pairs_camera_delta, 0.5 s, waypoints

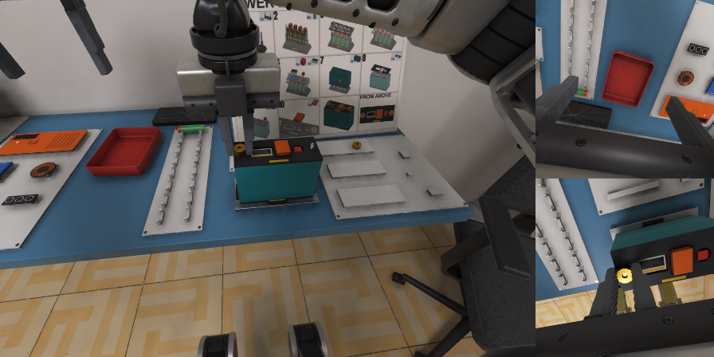R -44 -51 325, 0 66 75, 99 -7 7, 18. L -293 -157 295, 0 67 74, -99 8 -7, 110. Base. Camera 327, 0 -67 -74

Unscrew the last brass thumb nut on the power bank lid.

R: position x=+0 y=+1 z=+0 rotation rx=-0.3 ry=-43.7 rz=-49.4 grip=-18 | L: position x=+0 y=+0 z=+0 | base forward=+0 left=+0 turn_left=+0.0
